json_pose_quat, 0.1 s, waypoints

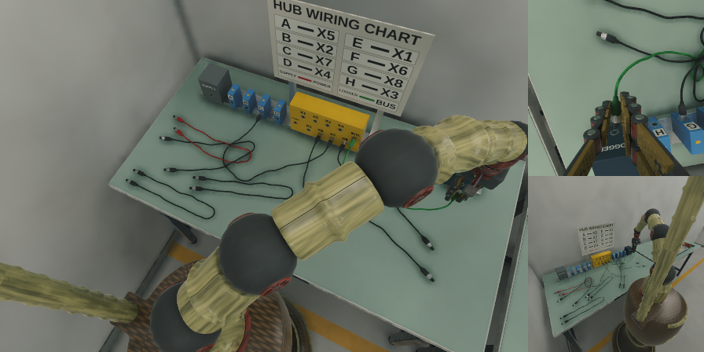R 631 -433 983, -1 1 -100, 18 98 1, 14. Base. Camera 76 -202 1923, 37 27 -89, 44 -89 -9
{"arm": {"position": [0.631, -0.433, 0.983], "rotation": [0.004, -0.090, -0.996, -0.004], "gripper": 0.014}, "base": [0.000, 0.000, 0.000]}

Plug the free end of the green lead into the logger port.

{"arm": {"position": [0.672, -0.454, 0.920], "rotation": [0.001, -0.009, -1.000, 0.000], "gripper": 0.008}}
